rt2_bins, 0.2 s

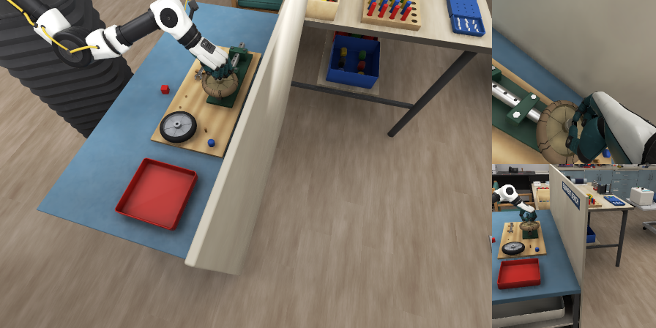R 544 -445 110, 0 0 -100, 84 -54 0, 1, tips 17 34 106, 18 58 108, 7 43 66, -10 40 59, -21 40 53. Base. Camera 465 -1047 647, 12 44 -89, 96 -29 -2

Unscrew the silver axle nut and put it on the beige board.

0 129 127 128 127 128 206 255 128 128 128 128 128 128 128 128 126 128 128 128 128 128 127 128 128 128
